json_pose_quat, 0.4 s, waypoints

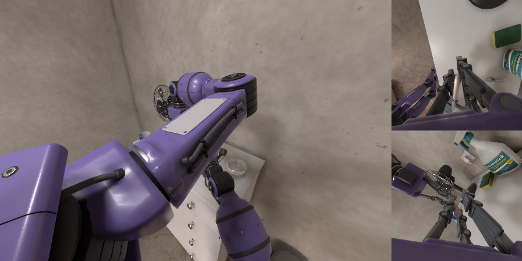R 494 414 168, 47 88 -4, 26 -18 -95, 13. L 503 526 177, 0 0 -100, 100 10 0, 13. Camera 101 61 546, 65 58 -48, 67 -74 0
{"right": {"position": [0.494, 0.414, 0.168], "rotation": [0.638, -0.718, 0.060, -0.271], "gripper": 0.013}, "left": {"position": [0.503, 0.526, 0.177], "rotation": [0.001, -0.672, -0.741, 0.001], "gripper": 0.013}}

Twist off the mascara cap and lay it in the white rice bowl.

{"right": {"position": [0.488, 0.415, 0.175], "rotation": [0.558, -0.604, -0.208, -0.529], "gripper": 0.007}, "left": {"position": [0.504, 0.526, 0.178], "rotation": [0.001, -0.673, -0.740, 0.001], "gripper": 0.007}}
